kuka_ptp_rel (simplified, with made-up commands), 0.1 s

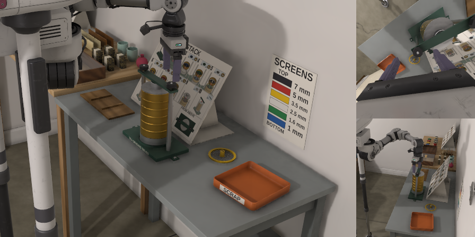R joints -67 101 77 121 74 95 143, 635 35 297, 0 0 -100, 32 95 0, 88. Torso joints 682. Base. Camera -329 -1234 959, 55 70 -46, 80 -60 5

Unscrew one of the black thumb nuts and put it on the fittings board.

PTP_REL {A1 0.06, A2 -0.75, A3 0.93, A4 0.08, A5 1.14, A6 -0.36, A7 2.05}
GRIP(52.7)
